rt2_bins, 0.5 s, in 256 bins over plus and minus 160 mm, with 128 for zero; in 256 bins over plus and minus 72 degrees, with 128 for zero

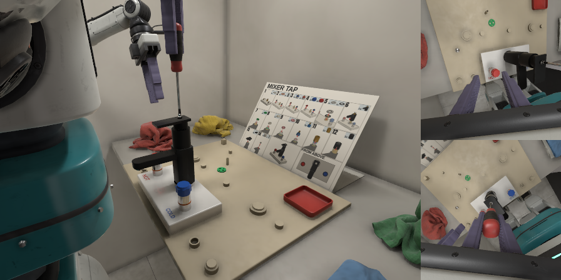R 332 98 395, -1 1 -100, -72 -70 0, 29. L 332 266 261, 0 -34 -94, 0 -94 34, 50. Base. Camera 117 -397 382, 49 79 -36, 85 -53 -2

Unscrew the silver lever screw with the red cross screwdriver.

0 128 127 128 129 128 179 254 128 128 128 128 128 128 155 128 128 128
